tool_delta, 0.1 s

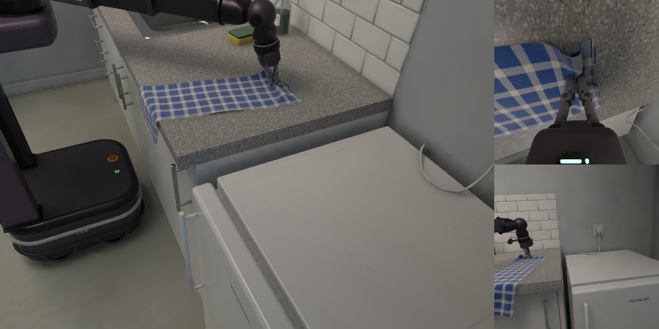R 87 548 973, 22 97 5, 95 -22 21, 3. Camera 1473, 2 66 75, 100 -3 0

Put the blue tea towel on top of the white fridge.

R507554507489499503497
